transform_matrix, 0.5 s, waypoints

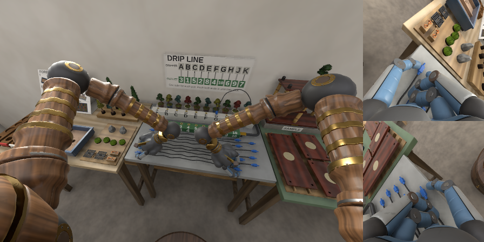R 518 -216 23, -9 -70 -71, 8 70 -71, 0, tips 0 33 125, 22 0 179, 0 -29 67, -23 0 178. L 542 328 29, -2 71 -70, 0 70 71, 0, tips 0 -33 124, 23 0 179, 0 28 67, -23 0 179. Base. Camera 119 14 700, 72 12 -68, 16 -99 0
right matrix: -0.993 0.077 -0.090 0.518 0.118 0.702 -0.702 -0.216 0.009 -0.708 -0.706 0.023; gripper: 0.000; thumb: 0.000 0.033 0.125; index: 0.022 0.000 0.179; middle: 0.000 -0.029 0.067; ring: -0.023 0.000 0.178
left matrix: -1.000 0.001 -0.015 0.542 -0.010 0.700 0.714 0.328 0.011 0.714 -0.700 0.029; gripper: 0.000; thumb: 0.000 -0.033 0.124; index: 0.023 0.000 0.179; middle: 0.000 0.028 0.067; ring: -0.023 0.000 0.179
base: 0.000 0.000 0.000

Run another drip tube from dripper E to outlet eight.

right matrix: -0.993 0.075 -0.091 0.522 0.118 0.702 -0.703 -0.215 0.012 -0.709 -0.706 0.016; thumb: 0.000 0.034 0.120; index: 0.023 0.001 0.178; middle: 0.001 0.008 0.026; ring: -0.022 0.000 0.178
left matrix: -1.000 0.002 -0.014 0.542 -0.009 0.701 0.713 0.329 0.011 0.713 -0.701 0.016; thumb: 0.000 -0.034 0.121; middle: 0.001 -0.008 0.026; ring: -0.022 0.000 0.179
